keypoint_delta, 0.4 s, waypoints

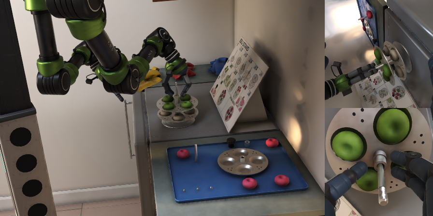R 12 723 1679, -3 100 2, -96 -3 27, 29, tips 0 -23 145, 12 22 146, -12 23 146. L -240 718 1757, 57 35 -74, 9 87 48, 126, tips 0 75 145, 12 -74 147, -12 -74 147. Base. Camera 1704, -3 42 91, 100 7 0

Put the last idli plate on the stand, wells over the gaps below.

R493484448505500499497500501t500500501i500500500m500500500 L499500499501500502503500502 B500500500
